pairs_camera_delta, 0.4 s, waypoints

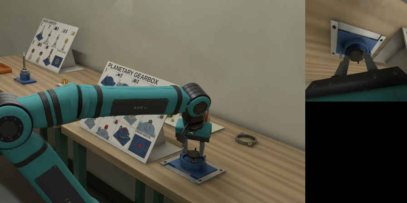R 139 168 1413, 6 77 63, -96 -14 26, 44. Base. Camera 696, 5 -94 -33

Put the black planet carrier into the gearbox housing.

position x=-1 y=+16 z=+5 rotation rx=+0.1 ry=+0.0 rz=+0.0 grip=-8 | base forward=+0 left=+0 turn_left=+0.0
